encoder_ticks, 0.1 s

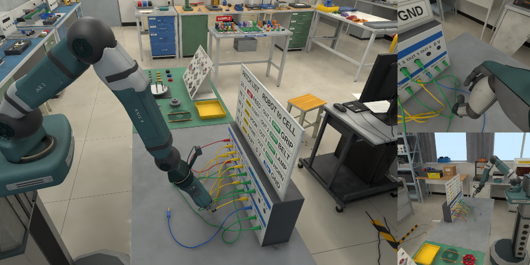R joints 24 44 118 -12 67, 556 -184 197, 41 42 -81, 22 -91 -36, 15, tips 17 26 106, 17 68 108, 6 43 74. Torso joints 822. Base. Camera 333 -722 889, 27 77 -58, 95 -32 1
2325,2548,3387,1909,2811,15,17,26,106,17,68,108,6,43,74,822,0,0,2048

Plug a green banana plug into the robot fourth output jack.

2275,2522,3459,1849,2692,15,17,26,106,17,68,108,6,43,74,822,0,0,2048
